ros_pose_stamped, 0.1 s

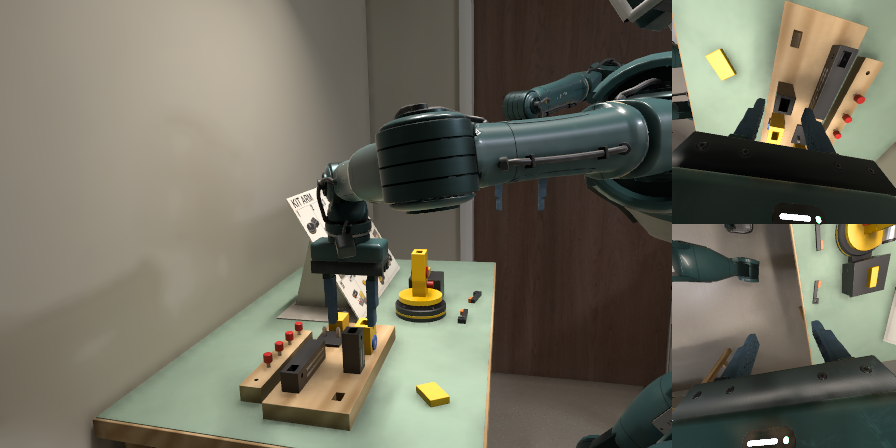R 331 -199 981, 0 0 -100, 95 31 0, 74. L 439 300 874, 0 0 -100, 95 31 0, 52. Base. Camera 3 922 1164, 58 -79 -18, -81 -58 -5
right_pose: {position: {x: 0.3314, y: -0.1989, z: 0.9810}, orientation: {x: 0.589, y: 0.808, z: 0.001, w: 0.001}}
right_gripper: {position: 0.0738}
left_pose: {position: {x: 0.4386, y: 0.3004, z: 0.8737}, orientation: {x: 0.587, y: 0.809, z: 0.001, w: 0.002}}
left_gripper: {position: 0.0516}
base: {forward: 0.0000, left: 0.0000, turn_left: 0.000}

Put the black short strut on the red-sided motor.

right_pose: {position: {x: 0.3315, y: -0.1988, z: 0.9810}, orientation: {x: 0.589, y: 0.808, z: 0.001, w: 0.001}}
left_pose: {position: {x: 0.4385, y: 0.2999, z: 0.8707}, orientation: {x: 0.587, y: 0.810, z: 0.001, w: 0.002}}
base: {forward: 0.0001, left: 0.0000, turn_left: 0.000}
